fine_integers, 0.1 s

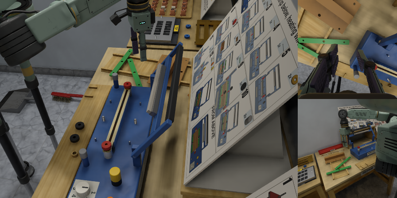R 630 2 159, 1 0 -100, 41 -91 0, 40. Base. Camera 793 -821 660, -13 76 -64, 99 14 -4
62993,192,15876,-30701,-6602,-105,4024,0,0,0

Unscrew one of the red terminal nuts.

61673,-2332,16458,-31124,-4238,-47,4022,-1,-8,0
